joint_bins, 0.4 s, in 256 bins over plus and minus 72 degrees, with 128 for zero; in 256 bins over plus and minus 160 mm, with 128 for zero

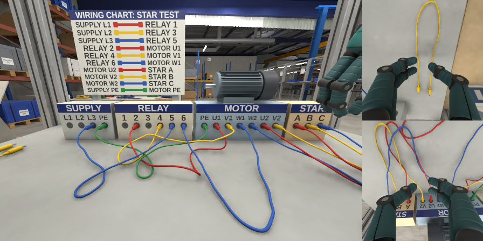R joints 82 92 -54 122 93 -84 -37, 441 -311 148, 23 0 -97, 1 100 0, 22, tips 0 -20 146, 12 19 147, -12 19 147. L joints 66 110 -59 105 106 -77 -78, 382 496 93, -1 -1 -100, 5 100 -1, 22, tips 0 20 145, 12 -19 147, -12 -19 147. Torso joints 452. Base. Head 0 15. Camera 199 0 184, 97 0 -26, 0 -100 0

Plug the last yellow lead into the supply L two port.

129 129 129 128 129 128 128 45 128 128 128 128 128 128 128 128 128 143 98 127 96 116 113 132 46 128 128 128 128 128 128 128 128 128 126 128 128 128 128 128
